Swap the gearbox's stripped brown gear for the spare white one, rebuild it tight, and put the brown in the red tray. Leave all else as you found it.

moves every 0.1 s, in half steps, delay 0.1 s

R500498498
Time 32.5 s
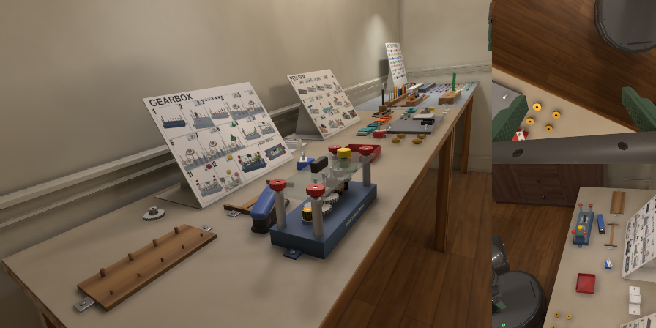C516 R684505471500600500490500401110e688405388

B502501500
R500500498 B509505500
B518510500
B527516500
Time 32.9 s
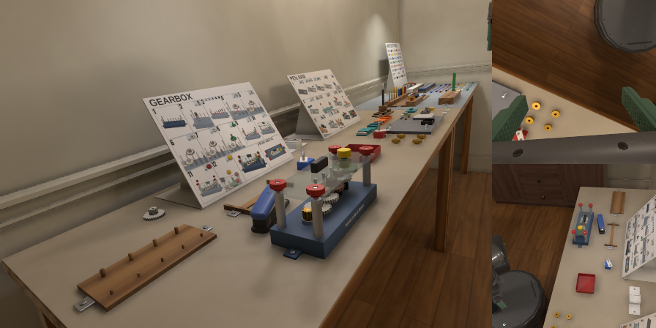C516 R682505470500600500490500401110e687405387

B535521500
B543524500
B549527500
B553530500
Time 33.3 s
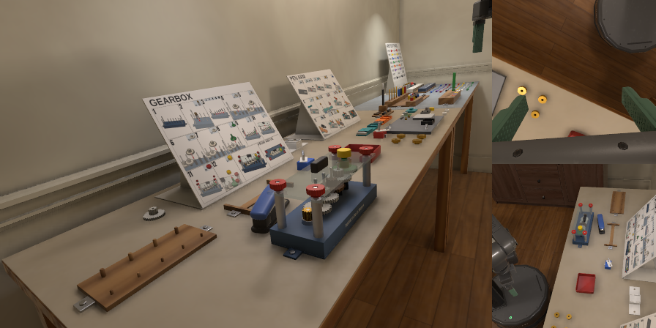C516 R665505462500600500490500401110e672405380

B557533500
B559534500
B560534500
B559534500
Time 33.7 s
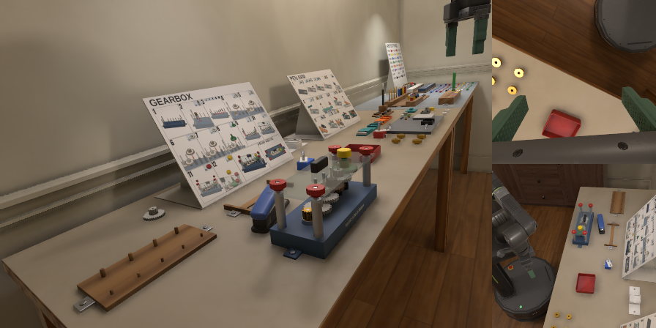C516 R639505451500600500490500401110e646405369

B557533500
B553531500
B548527500
B542524500
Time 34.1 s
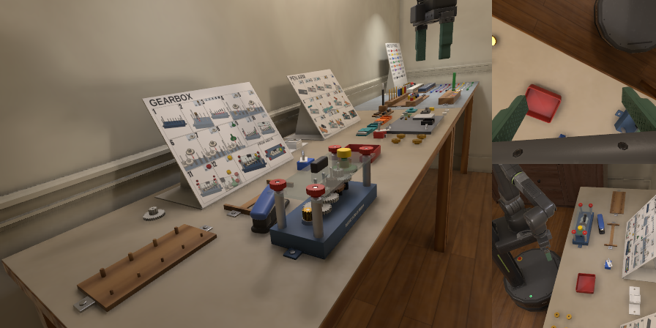C516 R613505440500600500490500401110e620405358

B536520500
B528516500
B519511500
B509505500
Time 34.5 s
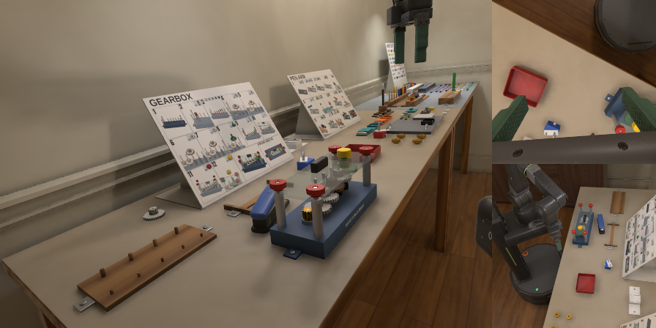C516 R598505433500600500490500401110e604405351

hold
hold
hold
hold
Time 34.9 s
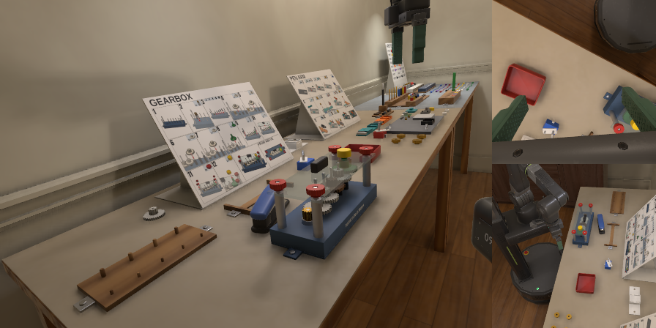C516 R598505433500600500490500401110e601405350

R495500494500502500500
R480504478500510500500
R459508458500520500500
R439514436500524500500
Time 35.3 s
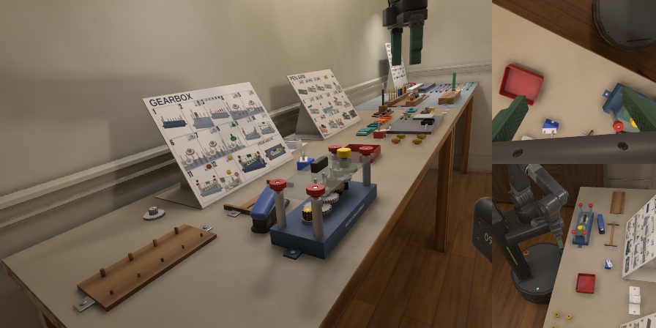C516 R595506430500600500484500401110e601404349

R427518423500524500500
R421518420500524500500
R421518420500526500500
R421518420500526500500
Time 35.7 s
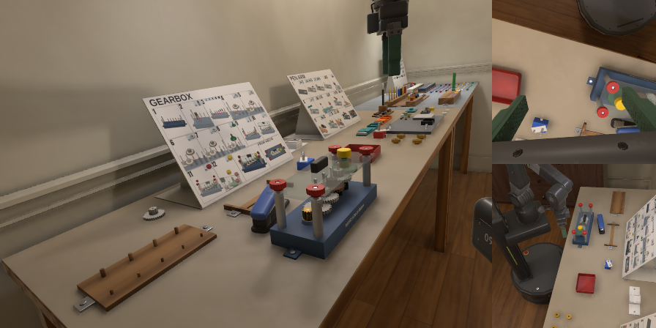C516 R579509414501600500467500406110e600403339

R421520420500524502500
R423518420500524502500
R425518423500524502500
R435516435498524502500
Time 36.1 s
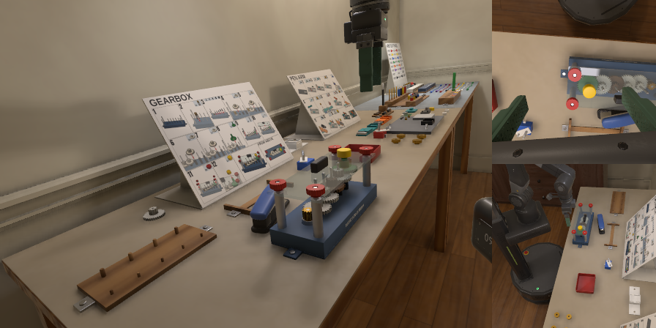C516 R563514397501600501450501414110e599402332

R450512449498524500500
R473506473
R491502491500504502500
hold
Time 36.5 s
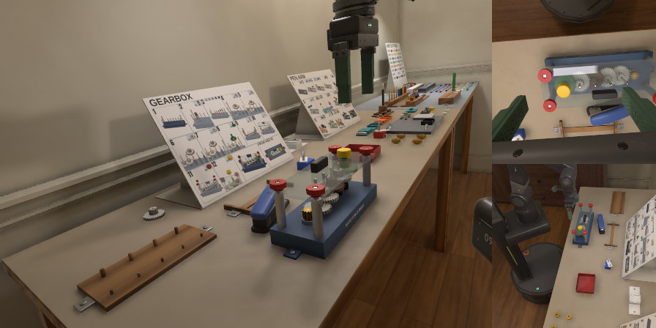C516 R554516389501600500439501421110e598401330

R500498500
hold
hold
R494522515
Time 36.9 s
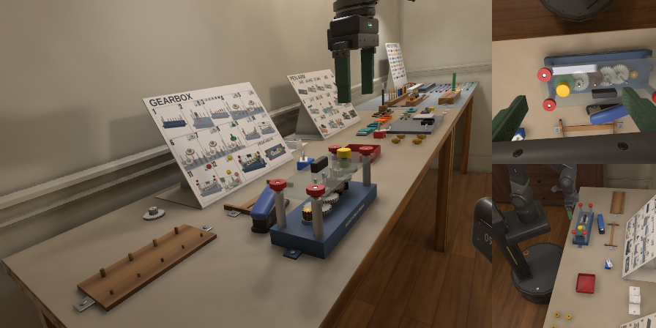C516 R554516389500600501439500421110e598401330

R487546534500500500460
R485572544498502500460
R485586544500502500460
R489592531500500500460
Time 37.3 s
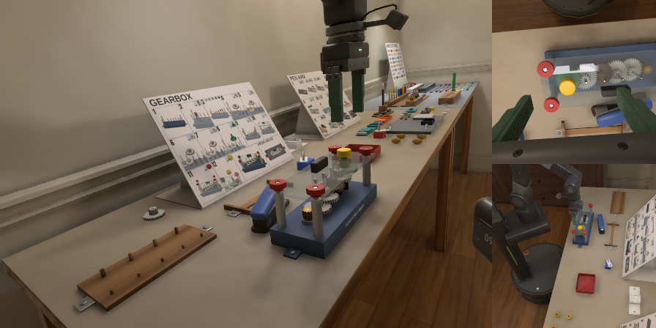C516 R551528396500600500438500421086e590404338

R494586517500500500463
R499562506
R502536500
R502516498
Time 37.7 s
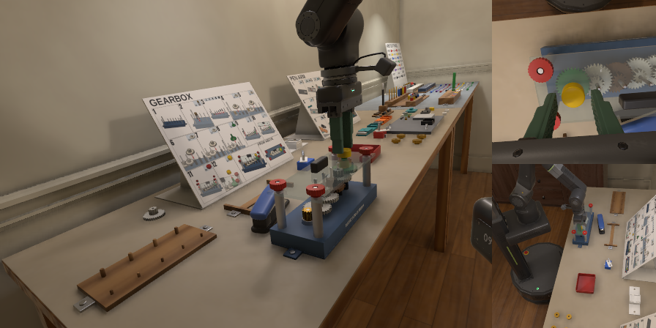C516 R550544400500600499438500422039e577410351

hold
R500500498
R502500498502500500478
hold
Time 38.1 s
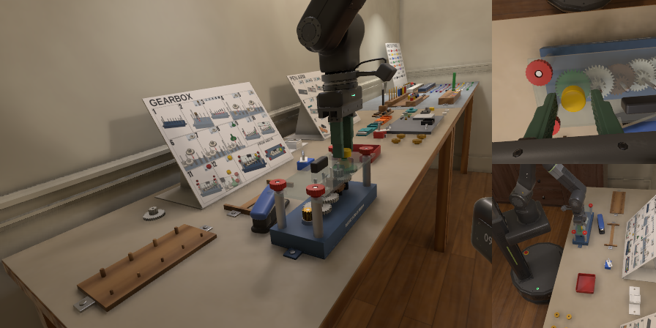C516 R550545400500600500438500421039e575411353

R500498498500500500500
R500498498
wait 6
R502498498
hold
R502498496
hold
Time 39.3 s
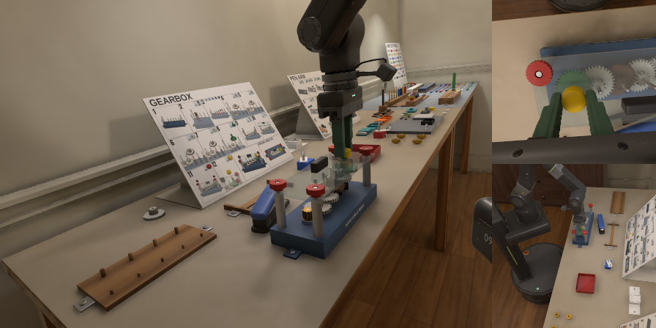C516 R550545400500600500438500422027e575411352

hold
R502490498
R502482498
R502476498
R502476498
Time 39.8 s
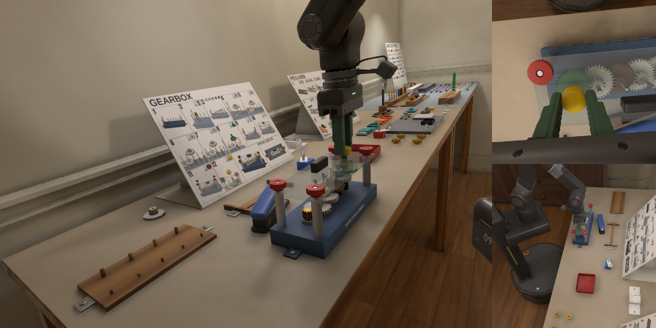C516 R550543400500600500438500421027e577410351

R504472504
R515472510
R537486526
R559506542
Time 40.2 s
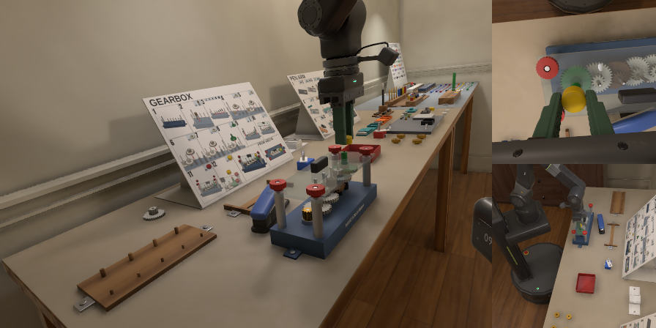C516 R551538401500600500438500421027e580408349

R570520555
R574530556
R568546549
R557562540
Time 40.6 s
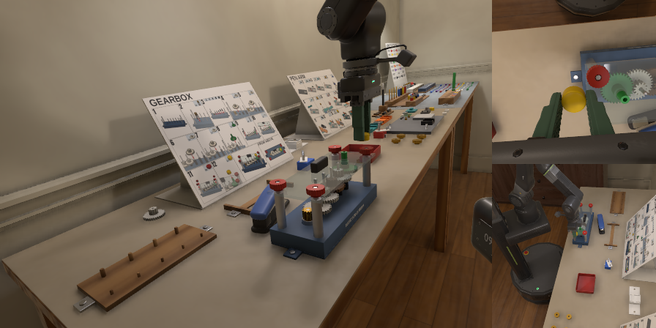C516 R565541411500600499438499422027e583410357

R542578532
R528590521
R517590512
R508578503
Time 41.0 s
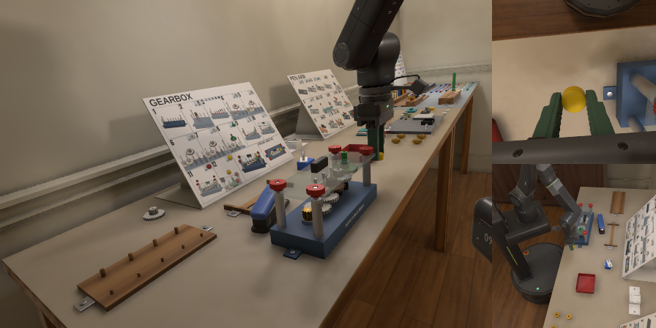C516 R575558419500600499438500421027e580419373

R504552500
R502530498
R502514498
R500504498500500500515
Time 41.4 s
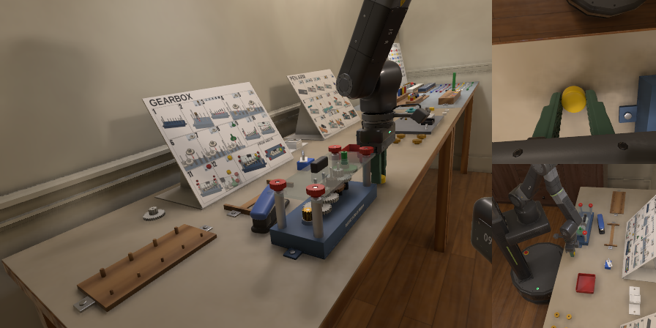C516 R576570420500600500438500421027e576426383

R500500498500500500512
hold
hold
hold
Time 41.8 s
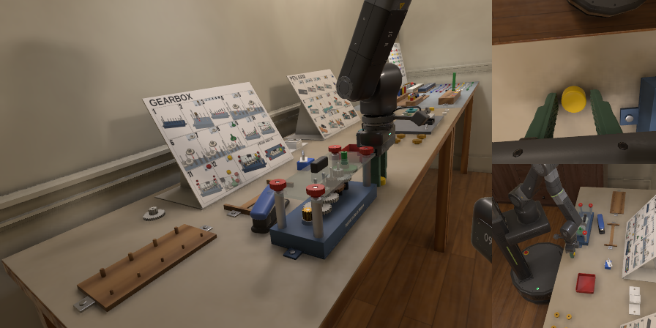C516 R576571420500600500438500421042e576427384

hold
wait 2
R500474498500508500500
R500448498500522500500
R500434498502556500500
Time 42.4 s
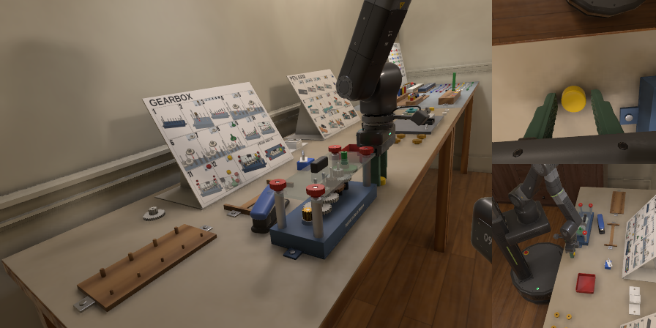C516 R576569420500600500436500423039e577426382

R500434496500588500500
R497432494500604500500
R495432492500608500500
R493432489500608500500
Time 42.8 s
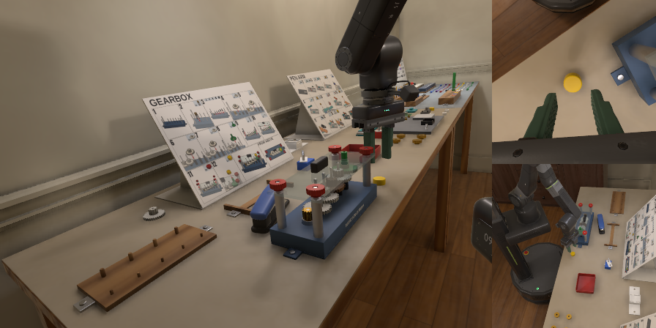C516 R576555419500600500405500469039e582417372

R488434483500608500500
R483440476500608500500
R479446468500608500500
R471456459500608500500
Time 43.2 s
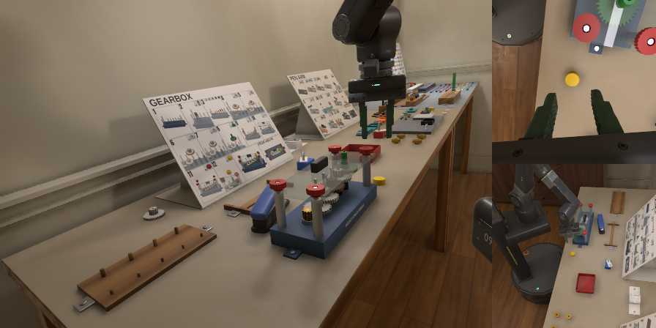C516 R573541416500600500412500547039e586410359

R465470451500608500500
R462490448500608500500
R464508449500608500500
R474532463500608502500
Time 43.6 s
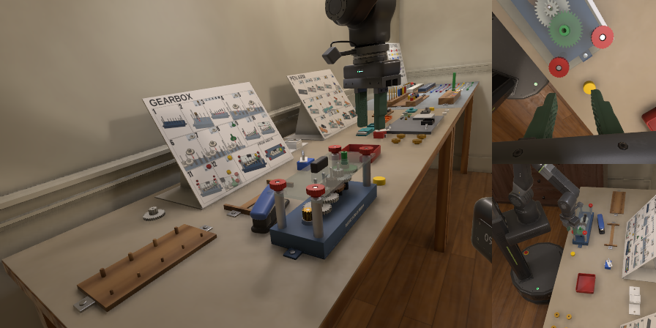C516 R566535406500600500472500596039e588406349

R484550478500602502500
R493548489500568500500
R498534496500530500500
R502518498
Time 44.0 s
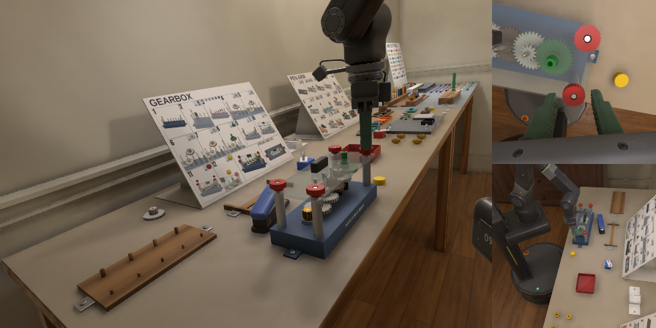C516 R562543401500600500539500592039e582409352

R502506498500502502477
hold
hold
hold
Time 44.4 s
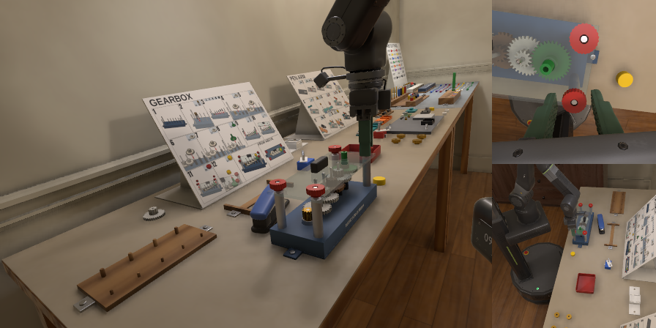C516 R562546401500600500543500590039e581410354

hold
hold
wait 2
R500500498500450500500
R500500498500400500500
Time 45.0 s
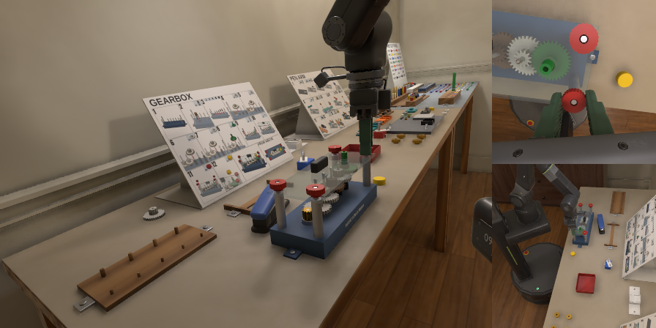C516 R562546401500600500539500592026e581409354

R500500498500380500500
R500500498500380500500
R500500498500380500500
R500500498502380500500
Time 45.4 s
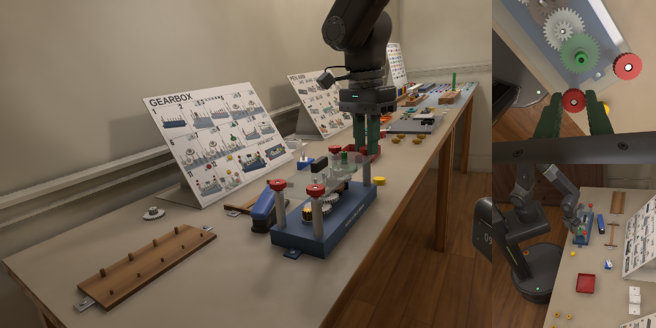C516 R562546401500600500454500589026e581410354

R500500498502380500500
R500500498500380500500
R500500498500380500500
R500500498500380500500
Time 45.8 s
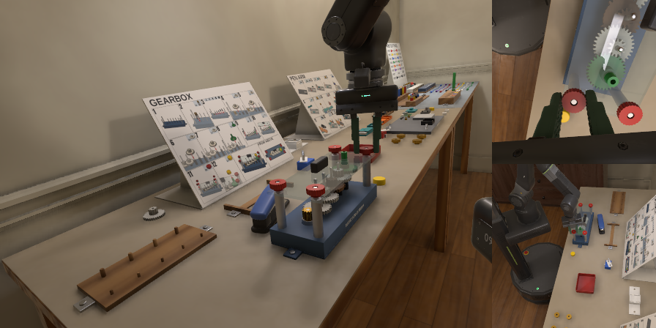C516 R562546401500600500402500521026e581410354

R500500498500380500500
R500500498500382500500
R500500498500380500500
R500500498500380500500
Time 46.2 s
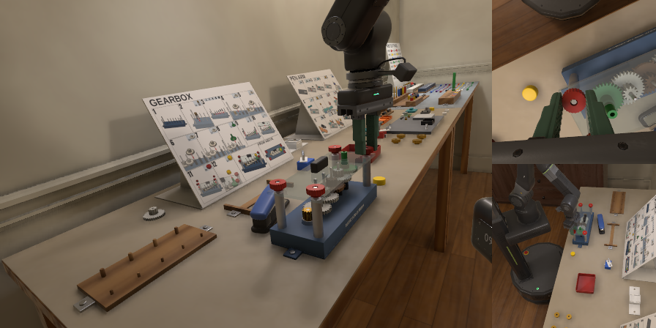C516 R562546401500600500422500437026e581410354

R500500498500380500500
R500500498500380500500
R500500498500380500500
R500500498500380500500
